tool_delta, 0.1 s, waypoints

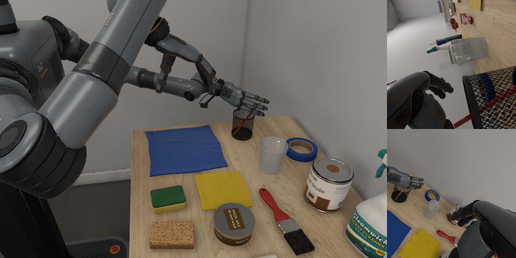R -22 298 632, 0 100 0, 99 0 16, 96, tips 17 -13 122, 29 106 124, 6 107 125, -18 107 121. L 226 514 920, 91 39 14, -24 22 95, 94, tips 17 8 123, 29 -102 124, 6 -104 125, -17 -99 123. Camera 642, 0 55 83, 100 0 0

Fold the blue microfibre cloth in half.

R500500500 L499500500500501500501t500505499i500500500m500496499r500499499
